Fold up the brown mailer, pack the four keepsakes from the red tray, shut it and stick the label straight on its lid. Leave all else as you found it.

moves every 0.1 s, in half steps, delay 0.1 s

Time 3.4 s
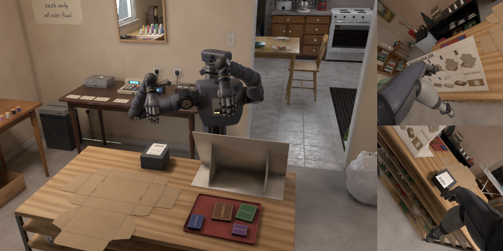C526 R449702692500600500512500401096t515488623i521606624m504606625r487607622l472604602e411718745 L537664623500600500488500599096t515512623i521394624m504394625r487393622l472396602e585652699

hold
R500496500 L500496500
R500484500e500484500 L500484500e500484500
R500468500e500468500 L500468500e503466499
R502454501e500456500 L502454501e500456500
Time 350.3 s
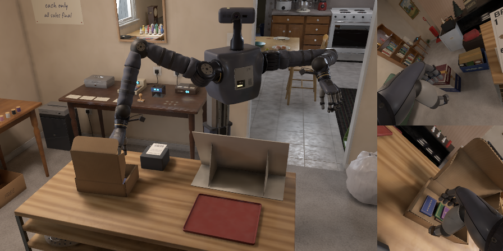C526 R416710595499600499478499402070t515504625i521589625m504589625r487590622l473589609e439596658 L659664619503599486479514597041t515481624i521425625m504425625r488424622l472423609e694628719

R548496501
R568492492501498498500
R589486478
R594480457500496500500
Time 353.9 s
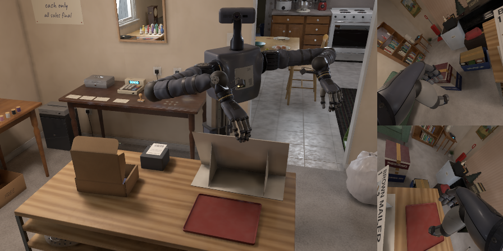C526 R545655542500600500558500419070t515504625i521589625m504589625r487590622l473589609e461628596 L662664623504599486476514596041t515481624i521425625m504425625r488424622l472423609e693627725

L505500503 B500500559
R503500499 B500500567
R502500501 L501500503 B500500573
B500500577
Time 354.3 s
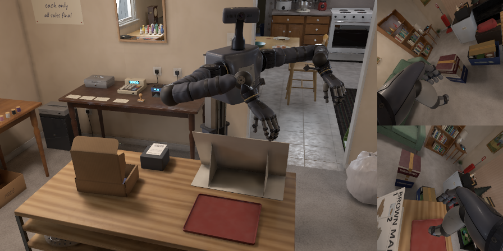C526 R573655543500600500571500430070t515504625i521589625m504589625r487590622l473589609e481628581 L674664643506599487460514590041t515481624i521425625m504425625r488424622l472423609e688627748

B500500579
B500500579
B500500577
B500500574
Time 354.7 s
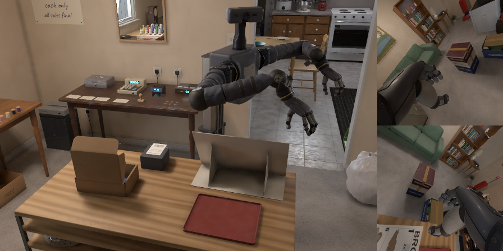C526 R610655552500600500585500448070t515504625i521589625m504589625r487590622l473589609e511628568 L685664673509599489440514579041t515481624i521425625m504425625r488424622l472423609e673627778

B500500569
B500500562
B500500553
B500500543
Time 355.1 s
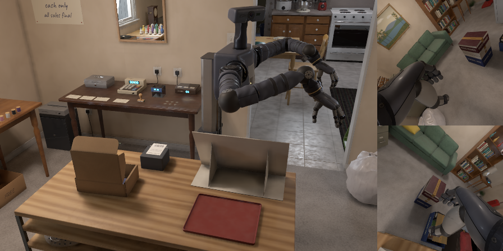C526 R640655567500600500594500467070t515504625i521589625m504589625r487590622l473589609e540628562 L688664700511599491425514565041t515481624i521425625m504425625r488424622l472423609e655627801

L499498497 B500500532
R498500496 B500500520
hold
R496500495 L501500496 B496500501
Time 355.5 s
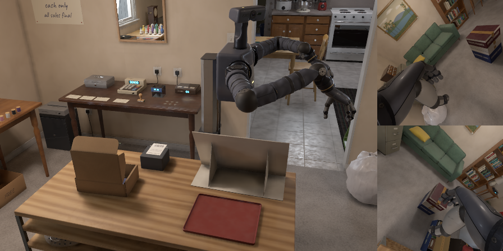C526 R653655576500600500597500477070t515504625i521589625m504589625r487590622l473589609e554628561 L688664714512599492419514557041t515481624i521425625m504425625r488424622l472423609e645627810

R497500498 B490500499
L496500499 B482500499
B474500500
L492496504 B467500500
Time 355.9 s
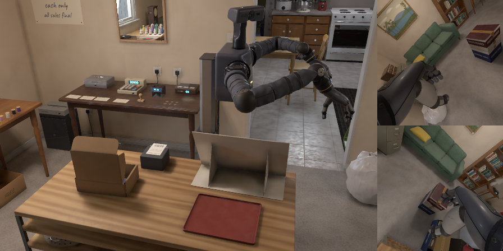C526 R650656576500600500597500477070t515504625i521589625m504589625r487590622l473589609e550628562 L685664714511599492419514557041t515481624i521425625m504425625r488424622l472423609e641627811

B461500500
B454500500
B448500501
B443500501
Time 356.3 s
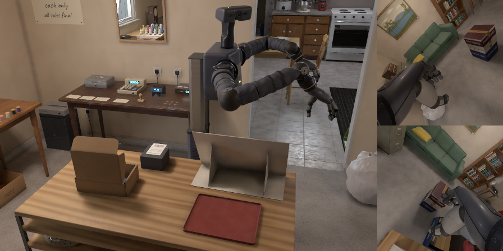C526 R634655582500600500597500477070t515504625i521589625m504589625r487590622l473589609e535628567 L669664719512599492419514556041t515481624i521425625m504425625r488424622l472423609e625627816

B439500500
B435500500
B432500500
B429500501
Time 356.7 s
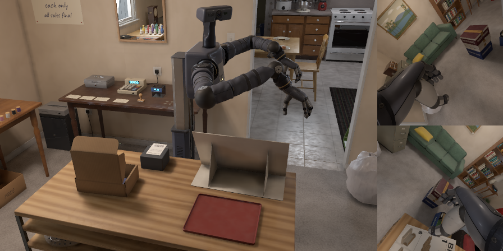C526 R609655589500600500597500477070t515504625i521589625m504589625r487590622l473589609e510628574 L644664727512599492419514556041t515481624i521425625m504425625r488424622l472423609e601627824

B428500501
B427500501
B427500500
B427500500
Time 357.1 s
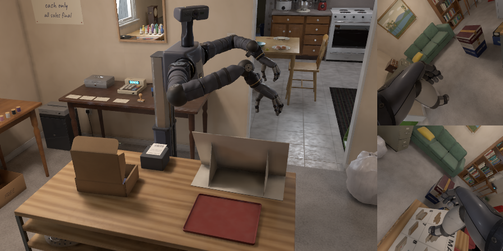C526 R580655598500600500597500477070t515504625i521589625m504589625r487590622l473589609e481628583 L614664736512599492419514556041t515481624i521425625m504425625r488424622l472423609e571627833

B429500501
B431500501
B435500501
B439500500
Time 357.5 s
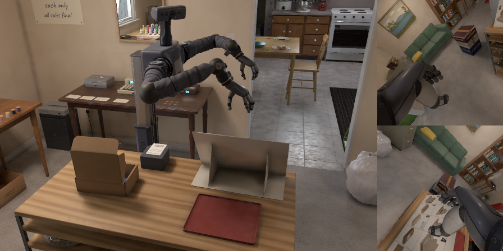C526 R550655607500600500597500477070t515504625i521589625m504589625r487590622l473589609e452628592 L585664745512599492418514556041t515481624i521425625m504425625r488424622l472423609e542627842

B443500500
B448500500
B454500500
B460500500
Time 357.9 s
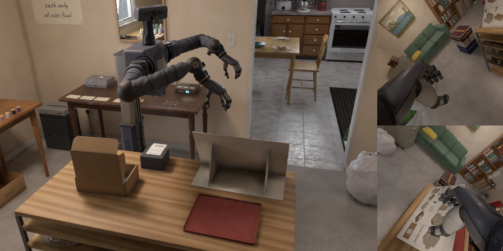C526 R527655614500600500597500477070t515504625i521589625m504589625r487590622l473589609e428628599 L561664752512599492418514556041t515481624i521425625m504425625r488424622l472423609e518627849

B467500500
B474500501
B482500501
B489500500
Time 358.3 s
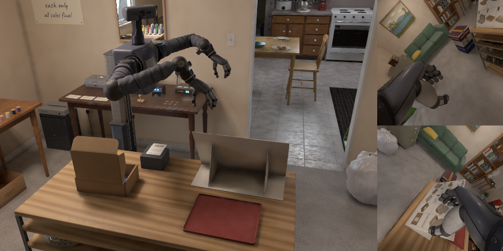C526 R512655618500600500597500477070t515504625i521589625m504589625r487590622l473589609e414628603 L546664756512599492418514556041t515481624i521425625m504425625r488424622l472423609e504627853

B496500499
B500500494
B501500485
B500500475
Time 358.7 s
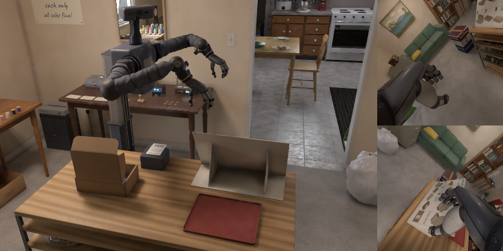C526 R510655619500600500597500477070t515504625i521589625m504589625r487590622l473589609e411628604 L544664757512599492419514556041t515481624i521425625m504425625r488424622l472423609e501627853

R495500497 B500500466
L495498497 B500500458
B500500450
B500500443
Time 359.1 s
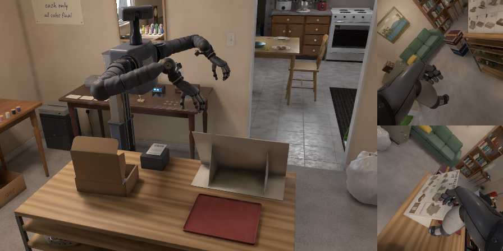C526 R497655610500600500595500468070t515504625i521589625m504589625r487590622l473589609e397628604 L545664744511599491424514564041t515481624i521425625m504425625r488424622l472423609e511627844

R500500500500502500500 L501500498 B500500437
B500500431
B500500426
B500500422
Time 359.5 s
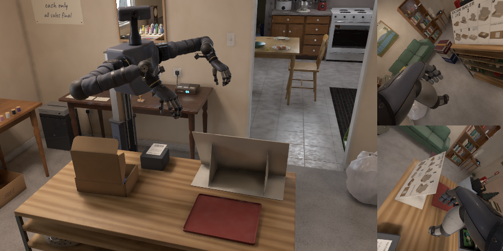C526 R471655596500600500587500450070t515504625i521589625m504589625r487590622l473589609e372629609 L543664719509599489437514576041t515481624i521425625m504425625r488424622l472423609e528627824

R497500498 L498500499 B500500419
R498500499 B500500418
B500500417
B500500417
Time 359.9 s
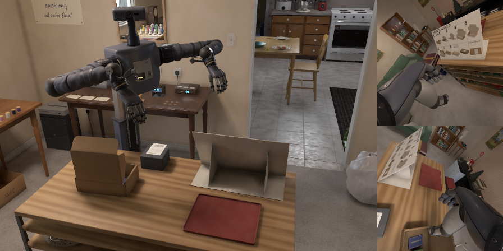C526 R434655586500600500572500431070t515504625i521589625m504589625r487590622l473589609e341629622 L532664688506599487457514589041t515481624i521425625m504425625r488424622l472423609e543627794

B500500418
B500500421
B500500425
B500500429
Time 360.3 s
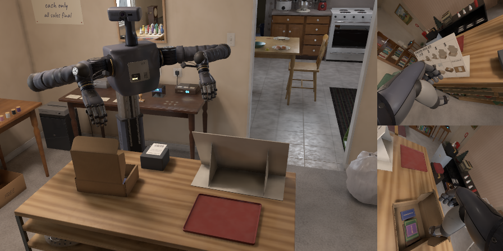C526 R395655585500600500554500416070t515504625i521589625m504589625r487590622l473589609e313629643 L515664661503599486480514597041t515481624i521425625m504425625r488424622l472423609e551627761

B500500435
B500500441
R502498501 B500500448
B500500455
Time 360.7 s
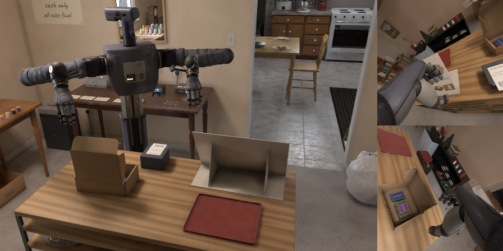C526 R363655592500600500536500407070t515504625i521589625m504589625r487590622l473589609e295629664 L496664642500599486499514599041t515481624i521425625m504425625r488424622l472423609e551627733

R503500499 L502500501 B500500464
R503500499 L503500502 B500500473
R504500501 B500500482
R504498501500498500500 L503500502 B500500491
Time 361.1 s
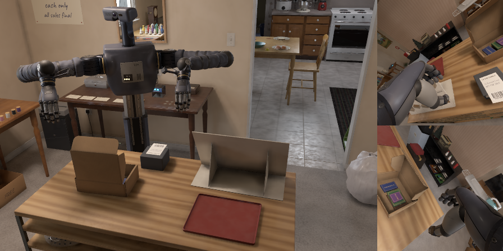C526 R346655598500600500525500403070t515504625i521589625m504589625r487590622l473589609e287629678 L484664633499599486510514598041t515481624i521425625m504425625r488424622l472423609e549627717

hold
hold
hold
R500500500
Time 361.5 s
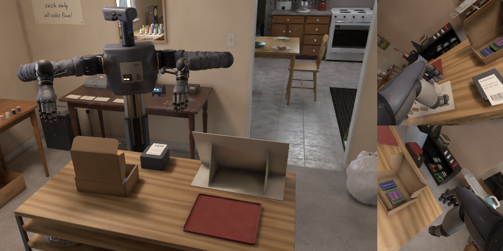C526 R345655599500600500525500403070t515504625i521589625m504589625r487590622l473589609e286629680 L483664632498599486512514598041t515481624i521425625m504425625r488424622l472423609e549627715

hold
hold
R527510482500510500500t500494500i500506500m500506500r500506500l499507497 L475524476501500503500t500506500i500494500m500494500r500494500l500494500
R550522464502518501500t500486499i500511500m500515500r500515500l500510496 L448548451504500505500t500511500i500489500m500489500r500489500l500489500
R561530452502522501500t500485499i500515499m500516500r501513500l499514494 L437562436506502509500i500491500r500491500
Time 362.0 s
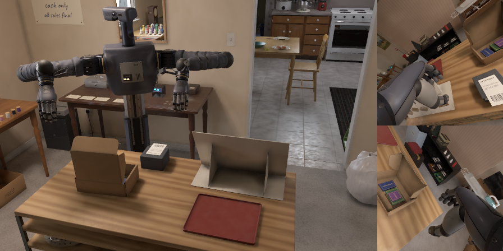C526 R347655598500600500522500402073t515502625i521591626m504591625r487592622l473590609e287629677 L481665631498599486512514598044t515483624i521424625m504424625r488423622l472421610e548628713

R559532448503522499500 L439562433506502509500
R559530455503522499500r500504500l499506497 L439560440505502511500
R559526462500522500500 L438558445505502511500e458528433
R560526463500522500500l500502499 L440558446505502511500e452526435
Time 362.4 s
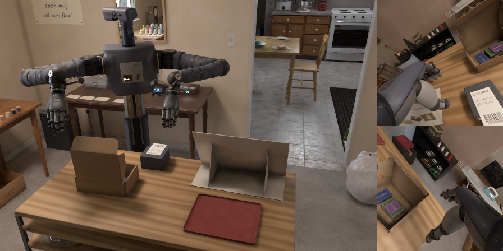C526 R359662587500600502506502400096t515488623i521606624m504606625r488605622l472603603e297630663 L467679617491599491512510599062t515492624i521415625m504414625r488414622l472412609e540634695

R561530459500522500500e564502444 L440560443507500512500
R557534458502520501500 L439560440507500514500
R553536463500518500500 L439556440506502513500
R548540474500514500500 L438554442504502512500
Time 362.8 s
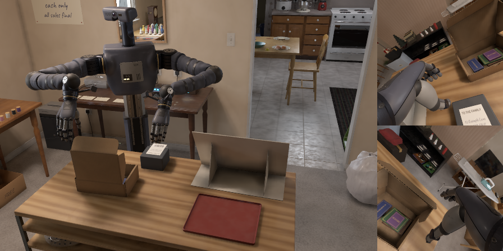C526 R372668579501600503490503401096t515487623i521606624m504607625r487607622l472604602e310631651 L454691606482598497512505599062t515492624i521415625m504414625r488414622l472412609e529640682

R543538483500512500500 L439554440505500511500
R538538489500508500500 L441556441505500511500
R535542494500506500500 L440556438505502511500
R534542496500504500500 L440560438503502509500
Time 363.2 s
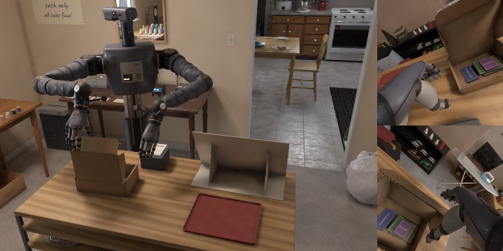C526 R382677575501600504481504402096t515487623i521606624m504607625r487607622l472605602e320634645 L440703593475597502513502599062t515492624i521415625m504414625r488414622l472412609e515648672

R531540497500504500500 L443558445503500507500
R520524499 L463536468
L488510489
hold
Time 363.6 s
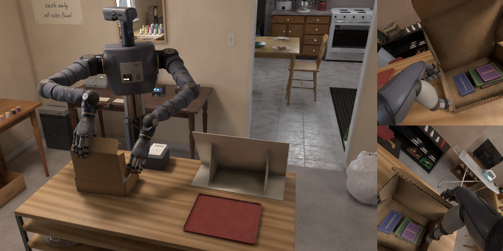C526 R388685574501600504479504402096t515487623i521606624m504607625r487607622l472605602e325638642 L429715583470595506514499599062t515492624i521415625m504414625r488414622l472412609e498655665

hold
hold
hold
R497502498 L499500497
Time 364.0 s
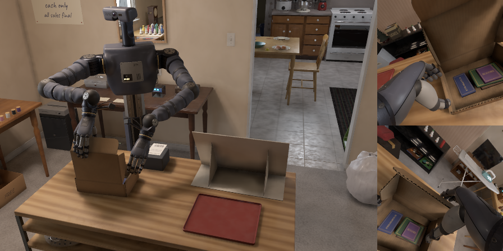C526 R388684574501600503479504402096t515487623i521606624m504607625r487607622l472605602e325638642 L429714583470595504514500599062t515492624i521415625m504414625r488414622l472412609e499655666

L498500499
R500500500
hold
hold
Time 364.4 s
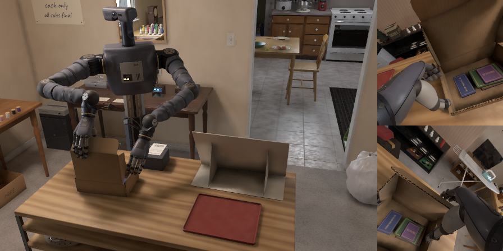C526 R387685574501600504479504402096t515487623i521606624m504607625r487607622l472605602e325638642 L429715582470595504514500599062t515492624i521415625m504414625r488414622l472412609e498655665

hold
L500510500e498498499
L500522500
R502500501 L499524502
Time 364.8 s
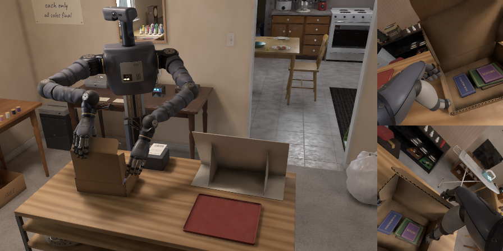C526 R387685574501600504479504402096t515487623i521606624m504607625r487607622l472605602e325638642 L429716582470595504514500599062t515492624i521415625m504414625r488414622l472412609e498655665

R502500504 L499524502
R505504518 L499524502
R507508533 L498528503500500500500
R511512548504500501500e487496506 L498530503t499499500
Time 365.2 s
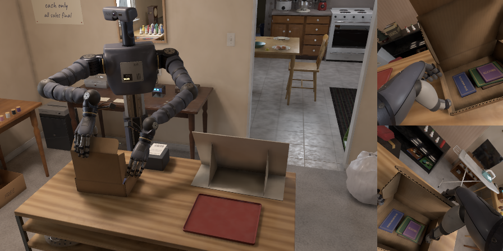C526 R388685577501600503479503402096t515487623i521606624m504607625r487607622l472605602e325638642 L429718582469595504514500599063t516493624i521415625m504414625r488414622l472412609e497656665

R513514559508500498500e487496506 Lt499499500
R516518563511500498500e488508507
R515524560511500498500e491514506 Lt499499501
R513532552511500498500i501498501m500499500e495512504
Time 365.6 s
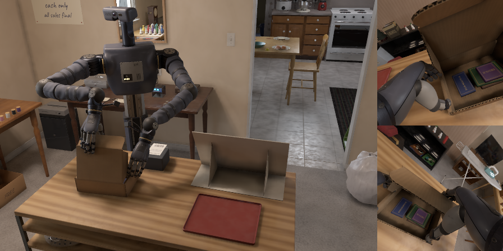C526 R391688590502600508478508403096t515487623i521607624m504608625r487607622l472605602e322639644 L429718582469595506514499599063t515493624i521415625m504414625r488414622l472412609e496656665

R511538545511500498500m500498500 Lt499498501
R508542539514500497500
R506538531514500497500i500498501
R504526515511500498500m500498501
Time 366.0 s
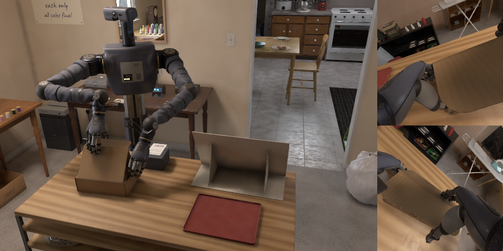C526 R394695600504599515478516404096t515487623i522606624m504607625r487607622l472605602e321642645 L429718582469595506514499599062t516492624i521415625m504414625r488414622l472412609e496656665

hold
Lt498499501
hold
R497504493503498499500t500504501i499493501m500495500r500496500l500497502
R494508477514498497500t500512501i500486501m500488500r500488500l500491505
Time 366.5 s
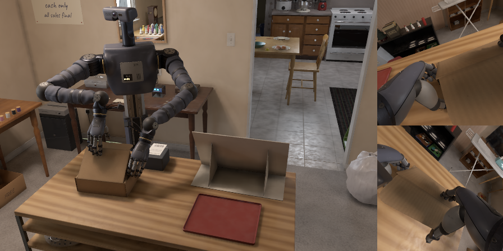C526 R394697602504598518479519404096t515487623i521605624m504606625r487607622l472605602e321643645 L429718582469595506514499599062t515492625i521415625m504414625r488414622l472412609e496656665

R491512463522500496500t500514501i500486501m500488500r500489500
R494514472503500499500t500513500i500488500m500488500r500489500l500491504
R499518490481500504500t500505500i500496500m500494500r500490500l500491503
R498518499472500506500t500506500i500496500m500495500r500496500l500497501
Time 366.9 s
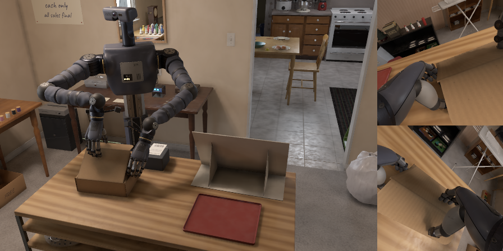C526 R393698598505597525480525405073t515502624i521589626m504592625r487594622l472595607e322644644 L429718582469595506514498599063t515492625i521415625m504414625r488414622l472412609e496656665

R499516497477500506500t500503500i500499500m501500500r500496500l500497501 Lt499498500i500501500m500501500
R499518494481500504500t500513500i500495500m500498500 Lt500494499i500504500m500502500
R498520492481500504500r500495500l500495501
R495526489478502504500t500509500r500496500l500495500 Lt500494500i500502500
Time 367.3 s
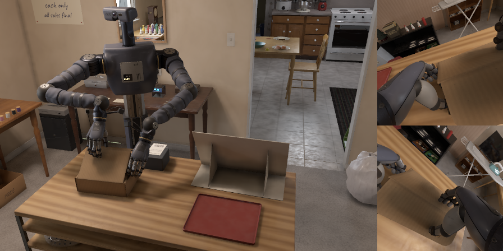C526 R393701597502600508479508402067t515505624i521586625m504589625r488587622l472589609e321646645 L429718583469595506514499599061t515491624i521416625m504415625r488414622l472412609e496656665

R494532487478502504500t500508500i500497500m500497500r500495500l500495500 Lt500496500
R496530481483500503500r500496500e502508501 Lt500497500i500499500m500499500
R494528477 Lt499499500
R493526481493500503500 Lt499499501
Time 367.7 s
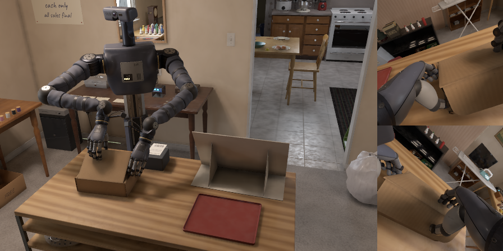C526 R393705596499600493479493403060t515508624i521582625m504586625r488581622l472583609e321648646 L429718583469595506514499599058t516490623i521417625m504416625r488414622l472412609e496656665

R496528488489500502500t501507500i500501500 Lt499500501i500498500
R498530496483500503500t500506500
R497532501481500504500t500505500i500501500m500501500
R499530504478502504500t500504500
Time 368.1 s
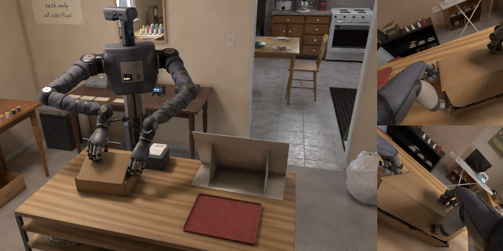C526 R392709594497599485479485403061t515508625i521583625m504586625r488580622l472583609e322651646 L429718583469595505514499599061t516491624i520416625m504415625r488414622l472412609e496656665

R499526504481502504500t500504500i500501500
R499524502489500502500
Rr500499500
Rt500506500i500496500m500497500r500499500
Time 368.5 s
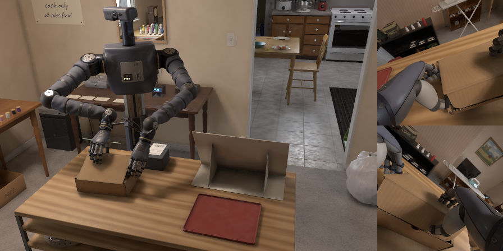C526 R393712596494596471479471407065t515507624i521586625m504588625r487583622l472583609e323654647 L429718583469595505514499599060t516491624i520415625m504415625r488414622l472412609e496656665

Rt500507500
L498528499
L501520498
Rm500497500 L502510497
L503500495t499501500
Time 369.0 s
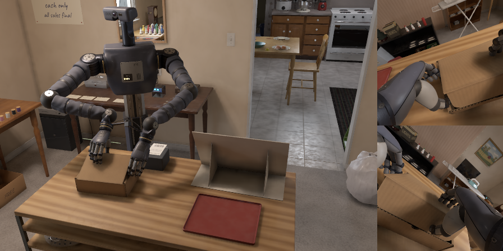C526 R393712596494596471480470407065t515507624i521586625m504588625r487583622l472583609e323655647 L429718583469595506514499599059t516490624i520415625m504415625r488414622l472412609e497656665

R498518496t501506500 L506492494
L513482492t499502500i501499500m500499500
Rm500498500 L518474491
R498518503510500499500 L529470488
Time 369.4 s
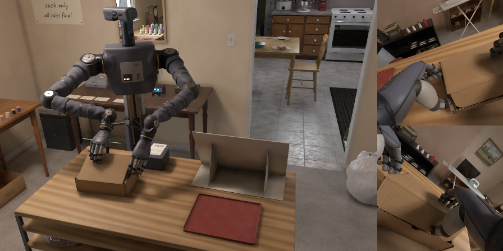C526 R393712595494596471480470407065t515506624i521585625m504588625r487583622l472583609e323655647 L431715583470595504514500599061t515491624i521415625m504415625r488414622l472412609e499655666

R499518509516500498500t501506501i500497501 L534470489
Rt500504500r500499500 L524480492
R498518506508500498500t500504500r500500499
Rt500510500i500491500m500493500r500498500
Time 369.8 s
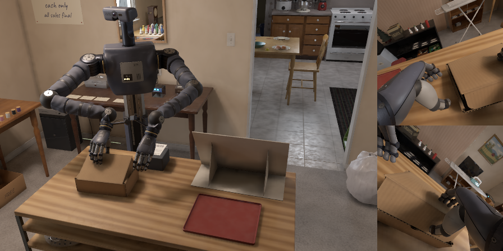C526 R393712596494597476480475405068t515506624i521588625m504591625r487586622l472583609e323654647 L437709581469595504514500599062t515492624i521414625m504414625r488414622l472412609e503652667

hold
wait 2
L499504497
hold
L499504497
